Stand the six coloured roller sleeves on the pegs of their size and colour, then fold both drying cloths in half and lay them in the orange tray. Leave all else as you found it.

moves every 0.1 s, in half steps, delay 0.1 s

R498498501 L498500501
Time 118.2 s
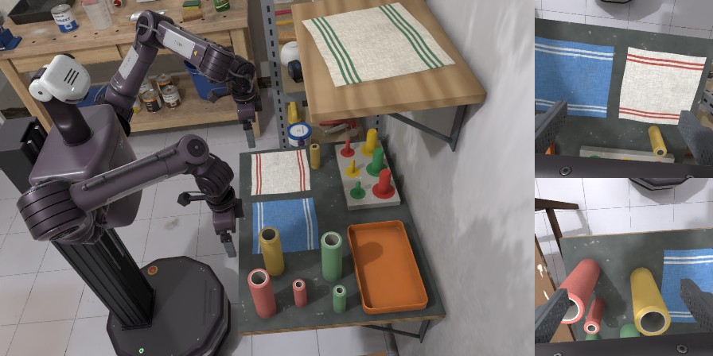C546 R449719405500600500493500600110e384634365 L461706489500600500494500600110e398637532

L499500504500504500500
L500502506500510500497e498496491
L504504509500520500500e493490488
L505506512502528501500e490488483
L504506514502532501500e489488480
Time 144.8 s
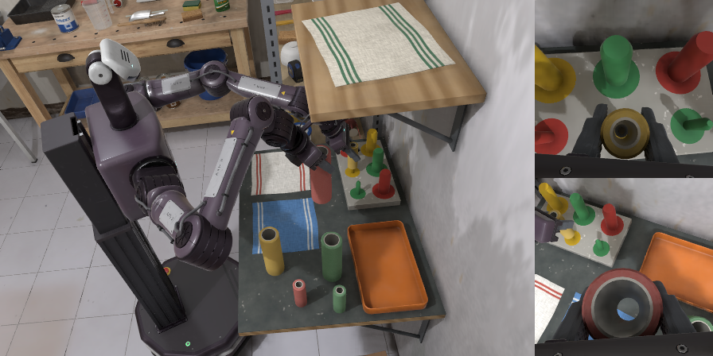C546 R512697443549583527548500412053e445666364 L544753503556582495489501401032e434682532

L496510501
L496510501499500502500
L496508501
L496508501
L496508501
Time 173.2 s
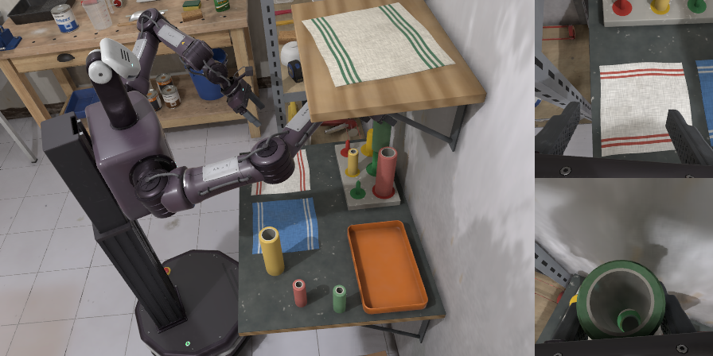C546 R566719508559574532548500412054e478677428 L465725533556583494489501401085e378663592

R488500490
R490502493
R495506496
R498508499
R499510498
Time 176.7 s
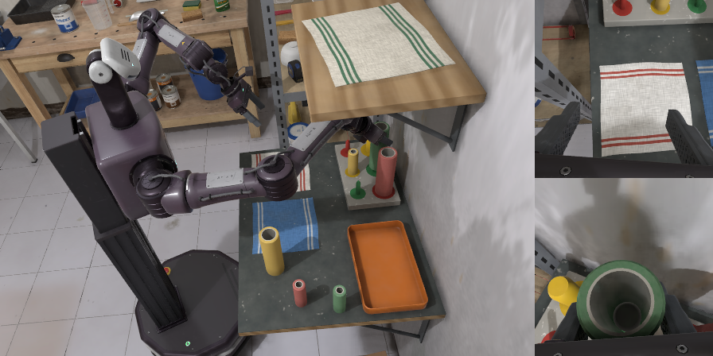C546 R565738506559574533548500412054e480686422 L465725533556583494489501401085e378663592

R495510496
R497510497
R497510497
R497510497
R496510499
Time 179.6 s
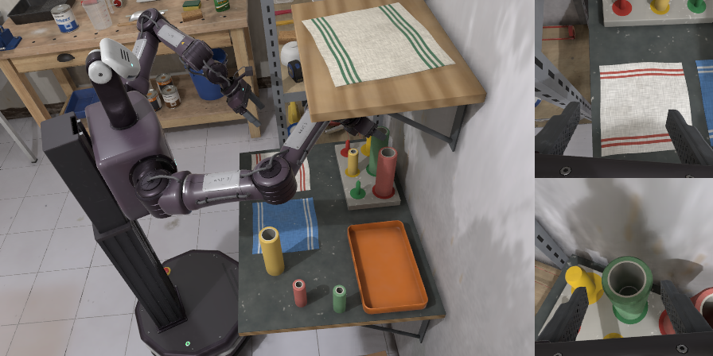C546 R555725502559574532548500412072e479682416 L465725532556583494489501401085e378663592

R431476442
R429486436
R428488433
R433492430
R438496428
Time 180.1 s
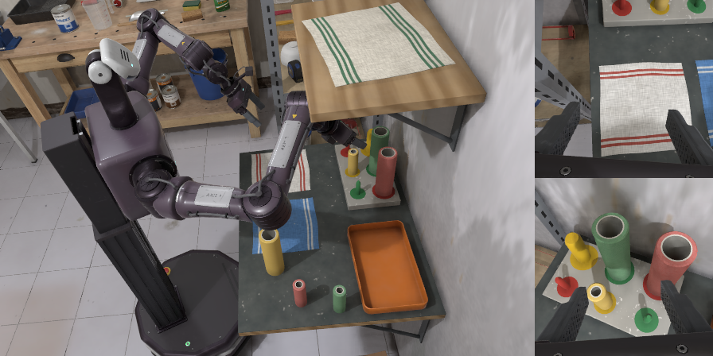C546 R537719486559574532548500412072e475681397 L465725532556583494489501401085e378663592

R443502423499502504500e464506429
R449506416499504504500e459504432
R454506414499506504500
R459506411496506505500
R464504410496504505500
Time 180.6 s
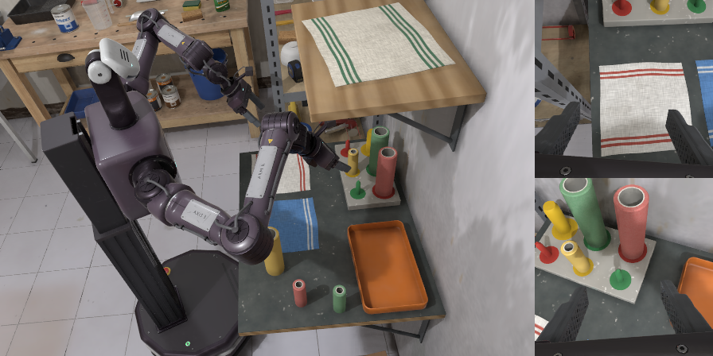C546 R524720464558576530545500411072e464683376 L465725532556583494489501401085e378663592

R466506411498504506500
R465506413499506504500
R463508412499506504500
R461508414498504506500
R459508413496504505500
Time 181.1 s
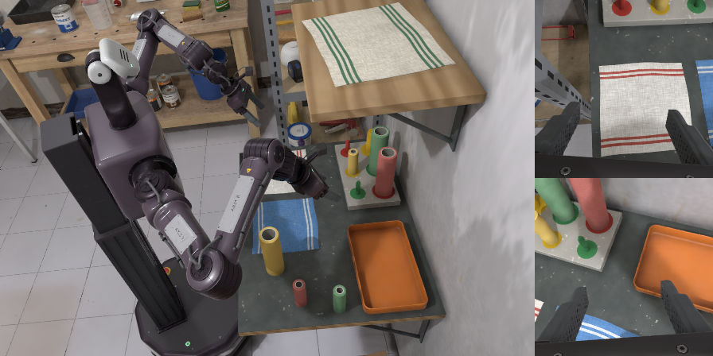C546 R514722439557578526541501409072e446688360 L465725532556583494489501401085e378663592

R461508414497506503500
R463506414499506504500
R461504412499504504500
R462500410499504504500e412508479
R461500412497506503500e407492483
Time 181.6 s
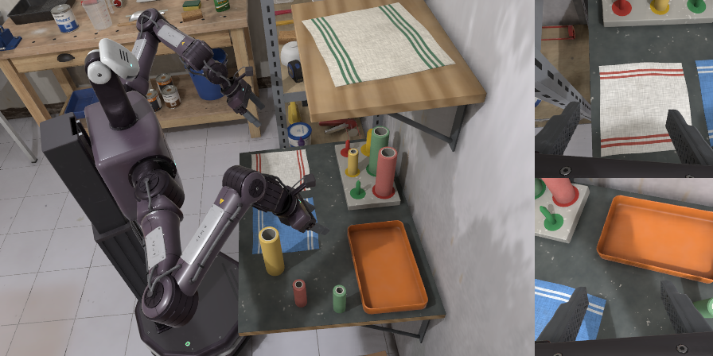C546 R504724414555581522537501407072e423694349 L465725532556583494489501401085e378663592

R460504415496506505500e405474491
R460518422e398466501
R466536430499504502496e401460511
R473560448499504502500e424474511
R480574469499502502494e450492508
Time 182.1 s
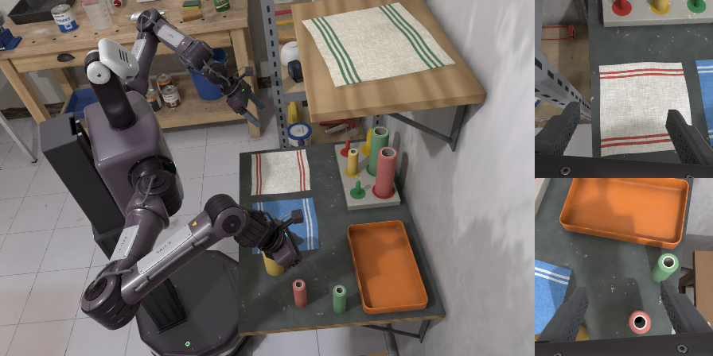C546 R495730392553583518532500405072e395688348 L465725532556583494489501401085e378663592

R486562483e473500507
R490538491e483506501
R493516496e492506500
Re498500499
hold
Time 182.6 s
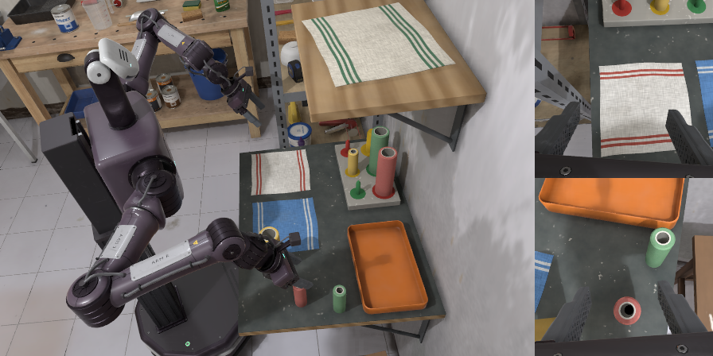C546 R492743389553583518532500405066e386688350 L465725532556583494489501401085e378662592

R498498501
hold
hold
R498510501
R498522499
R497536497
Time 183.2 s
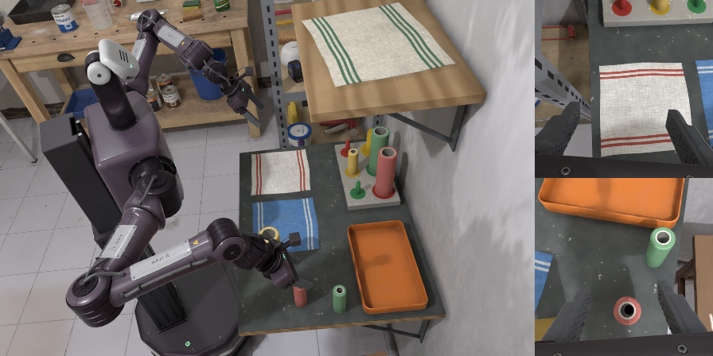C546 R493744389552583518532500405066e386687350 L465725532556583494489501401085e378663592

R497546497
R499550498
R498550499e505508497
R498550501
R498546501
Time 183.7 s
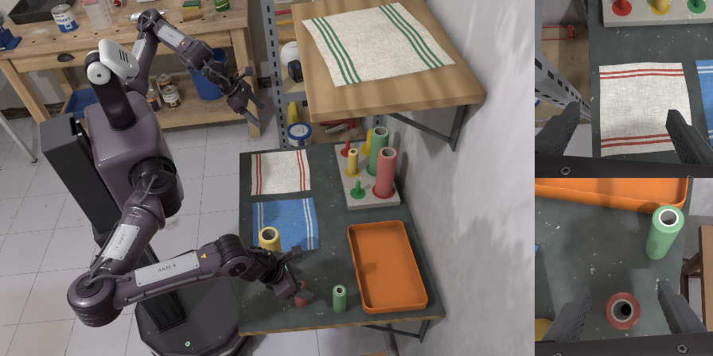C546 R493756388552583518532500405066e387688349 L465725532556583494489501401085e378663592

R496536501
R496524499
R496510499
R496502501
hold
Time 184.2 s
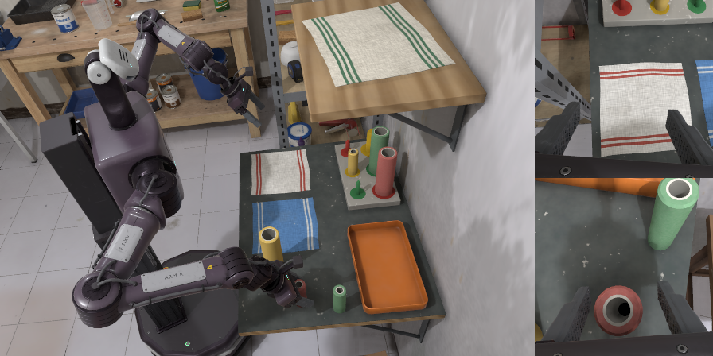C546 R492765388552583518532500405066e388688349 L465725532556583494489501401085e378663592

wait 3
R498496501
hold
hold
R499498502
hold
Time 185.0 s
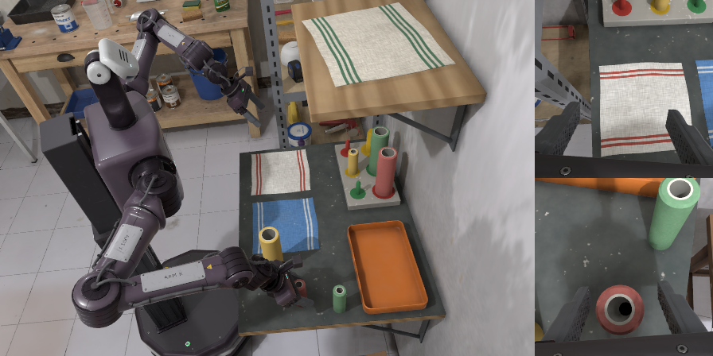C546 R492765388552583518532500405066e388688349 L465725532556583494489501401085e378663592

hold
R498498501499500498494
hold
R496498501500500500500
hold
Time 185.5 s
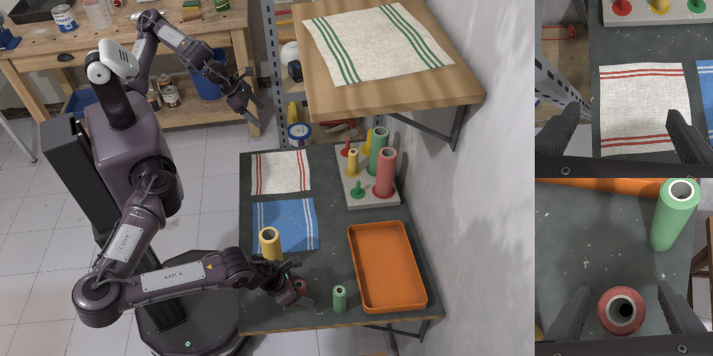C546 R492765388553583518532500405066e388688349 L465725532556583494489501401085e378663592

R498498499
R498498499500500500494
hold
R498498501500500500494
hold
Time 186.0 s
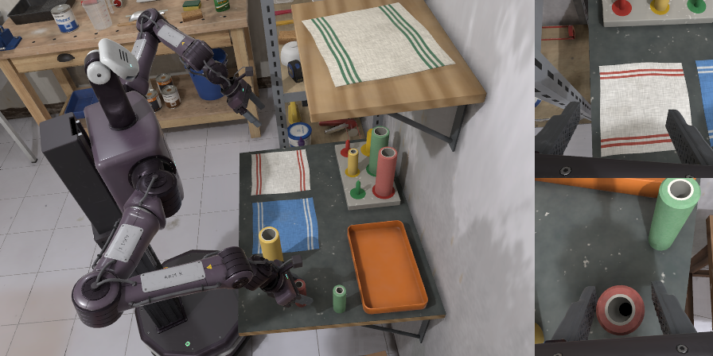C546 R492765388553583518532500405054e388688349 L465725532556583494489501401085e378663592

R498498501500500500494
hold
R498498501500500500494
hold
R498498499500500500494
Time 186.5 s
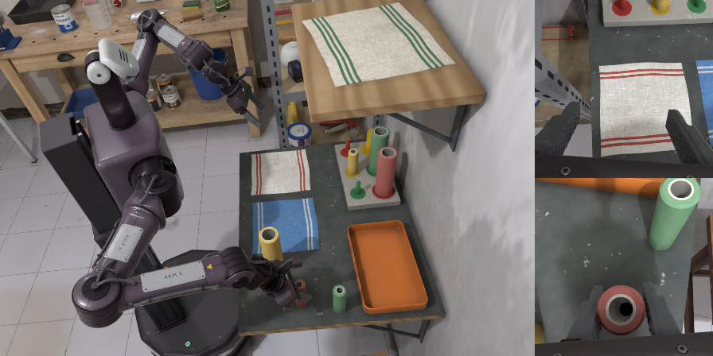C546 R492765388553583518532500405036e388688349 L465725532556583494489501401085e378663592

hold
R498498501501500498494
hold
hold
hold
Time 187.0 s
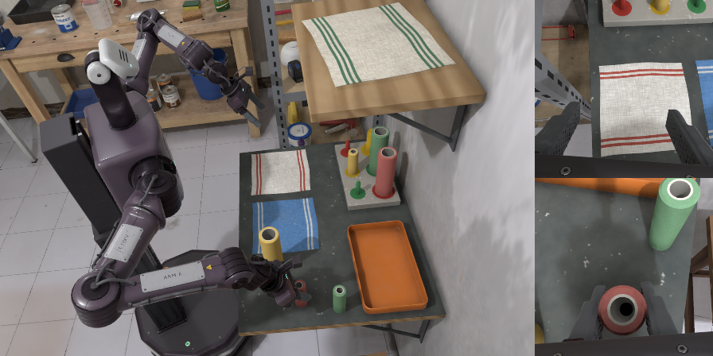C546 R492765388553583518532500405033e388688349 L465725532556583494489501401085e378663592

R500480500
R500460500e498504501
R499436504e498504501
R500414506e499496502
R504408507e511494499
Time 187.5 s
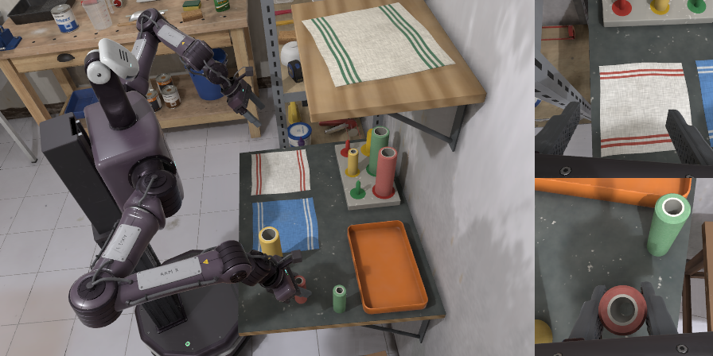C546 R493757388553583518532500405033e386688350 L465725532556583494489501401085e378662592

R510410509499498502500e523500492
R526418524500492500500e551494490
R538436540500488500500e572496488
R550456556500484500500e591500489
R556474564500482500500
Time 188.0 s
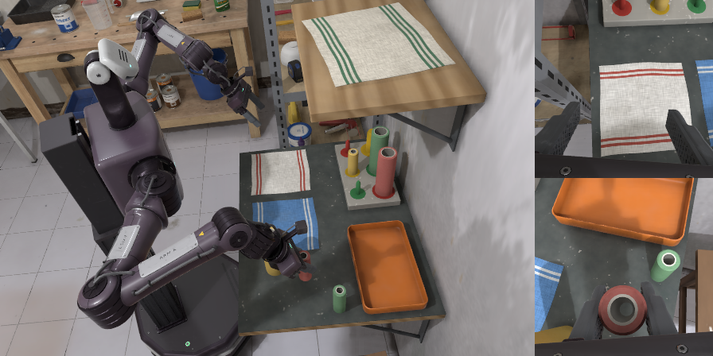C546 R498735394552583521537500407033e396687348 L465725532556583494489501401085e378663592

R555486568498480499500
R548494570499482498500
R540496576501486498500
R534496585500490500500
R524496588
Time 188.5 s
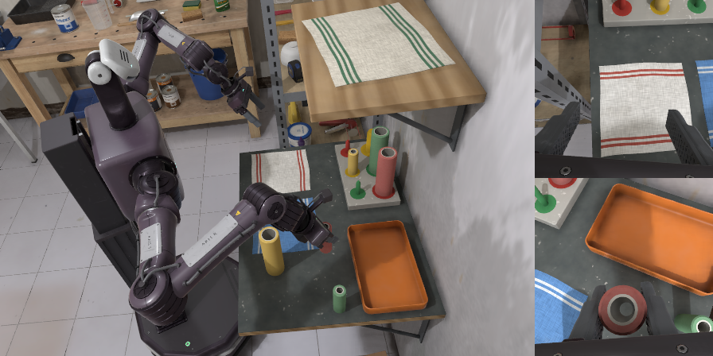C546 R513732413548583529552500414033e421688349 L465725532556583494489501401085e378663592

R516496588
R510498588
R505502589501502498500
R507500590501504498500
R509496592e583508560
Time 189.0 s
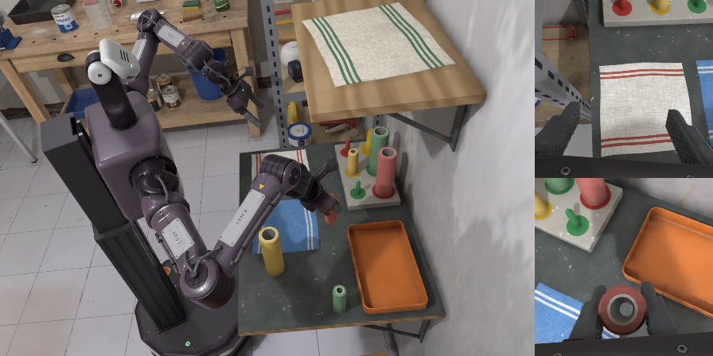C546 R518732437547583529553500415033e444692358 L465725532556583494489501401085e378663592

R504496593500502500500e577494564
R500496594500504500500e566480565 Le500500500
R498496591501504498500e558468567
R501496590501504498500e553462570
R503498588e547456574
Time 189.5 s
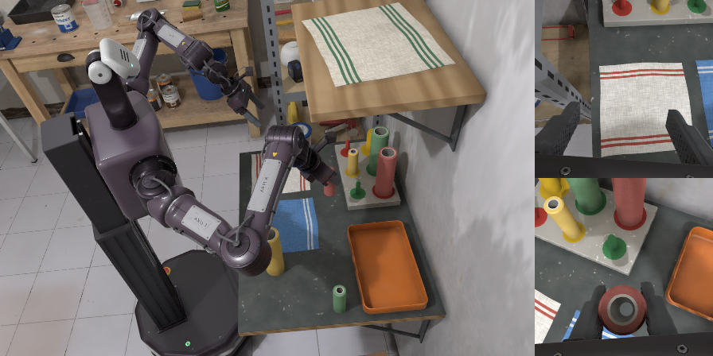C546 R519732463548583528550500413033e463689375 L465725532556583494489501401085e378663592

R506500587500502500500e540446578
R508500586500504500500e531446578
R510496588e525446584
R507496590501504498500e524462590
R506498593e522478596
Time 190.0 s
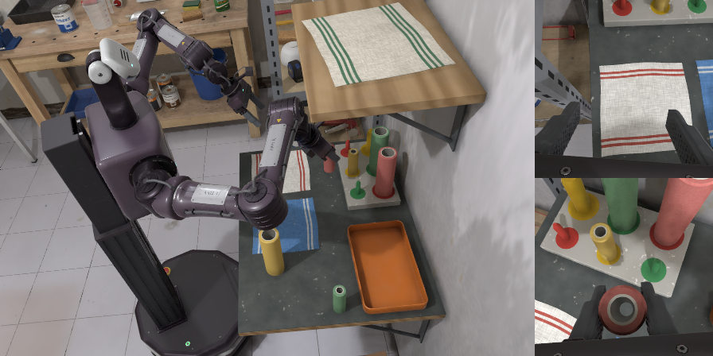C546 R522732489549583526547500412033e475673402 L465725532556583494489501401085e378662592

R504500593500502500500
R505500589500504500500
R510502586
R519506585502502499500
R534512575
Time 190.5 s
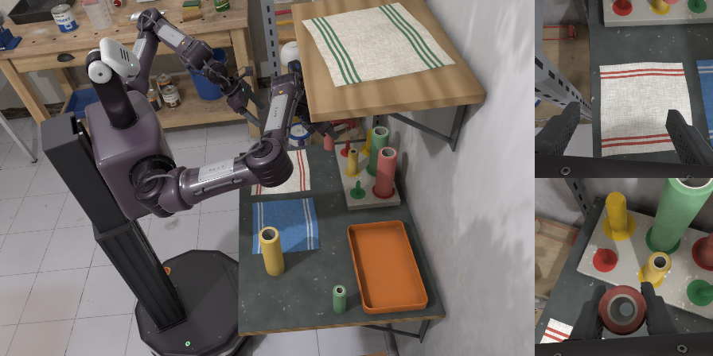C546 R525732512550583524544499410033e477671423 L465725533556583494489501401085e378662592

R550516563
R561526549
R560534536500500500500
R546530520
R527522508501500498500
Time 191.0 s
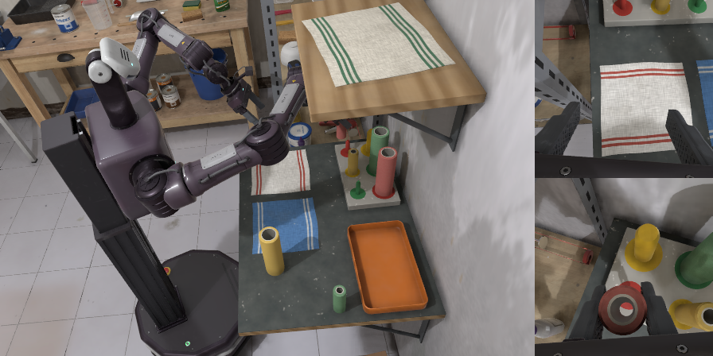C546 R538739530550583524544500410033e475676444 L465725533556583494489501401085e378662592

R511510499
hold
hold
hold
hold
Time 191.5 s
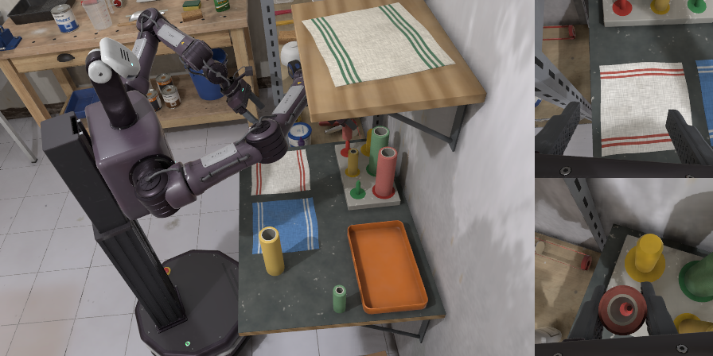C546 R542742531550583524544500410033e474678447 L465725533556583494489501401085e378662592

hold
R497500495
R498500493
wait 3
R499500496
R501502496
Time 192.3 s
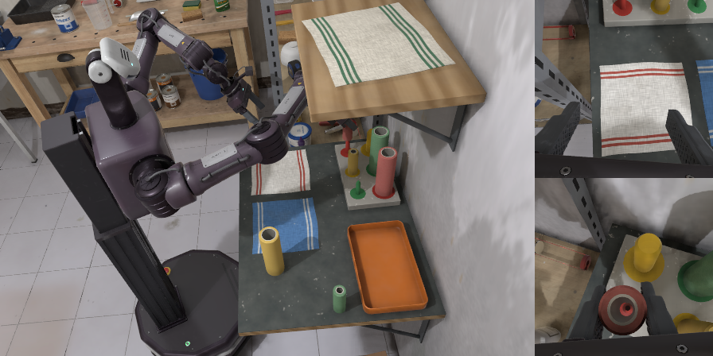C546 R542742530550583524544500410033e475678447 L465725533556583494489501401085e378662592

R504504495
R501508496
R499510498
R497510497
R497508497
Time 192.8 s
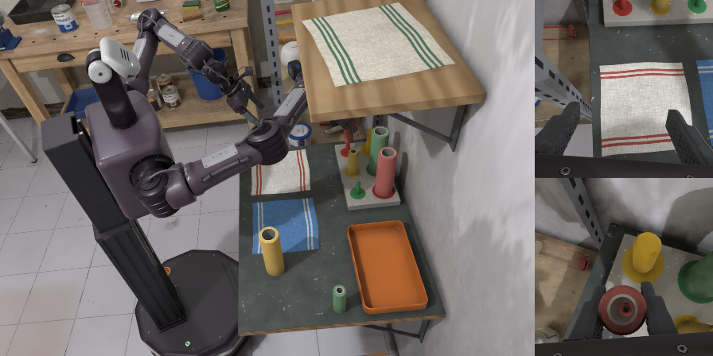C546 R543745530550583524544500410033e475680447 L465725533556583494489501401085e378662592

R497508497
R497510497
R497510497
R499510498
R499510498
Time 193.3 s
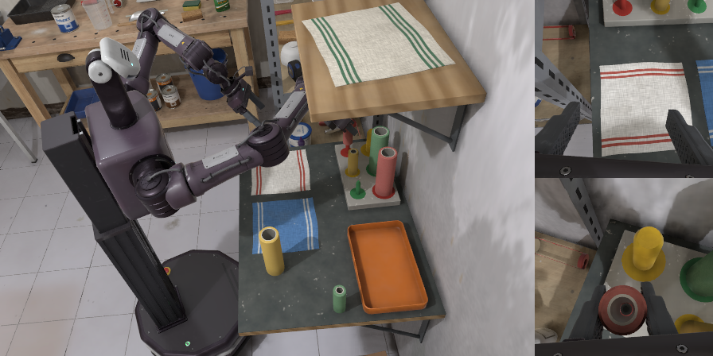C546 R542747530550583524544500410033e475681446 L465725533556583494489501401085e378662592

R499510498
R499510498
R499510498
R499508498
R497508497
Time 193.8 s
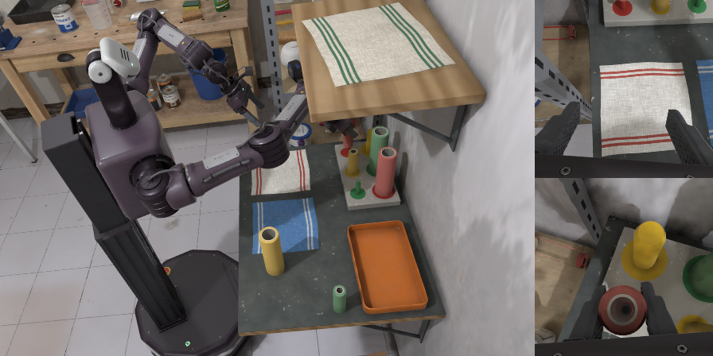C546 R543751530550583524544500410033e475683447 L465725533556583494489501401085e378662592

R497510497
R497510495
R499510498
R499510498
R499510498
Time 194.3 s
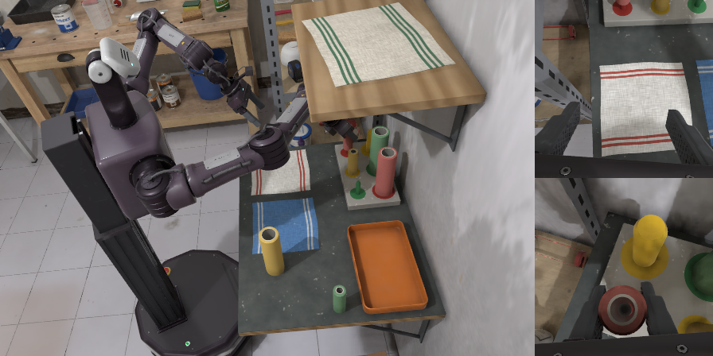C546 R543754530550583524544500410033e475684447 L465725533556583494489501401085e378662592

R499508498
R497508497
R497510497
R499510496
R499510498
